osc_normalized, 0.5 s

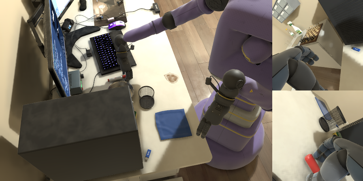R 352 -600 18, 22 -13 -97, 52 85 1, 39, tips 16 13 106, 26 67 107, 7 67 107. L 523 -59 266, 0 0 -100, -100 0 0, 83, tips 17 11 104, 26 -92 107, 7 -92 107. Camera 982 3 1095, -44 -37 -82, -57 82 -7

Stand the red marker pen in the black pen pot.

[0.000, 0.000, 0.000, 0.000, 0.000, 0.000, 0.52, 0.001, 0.024, 0.000, 0.000, -0.034, 0.000, 0.000, -0.034, 0.000, 0.000, 0.000, 0.000, 0.000, 0.000, 0.000, -1.00, 0.000, 0.000, 0.000, 0.000, 0.000, 0.000, 0.000, 0.000, 0.000]
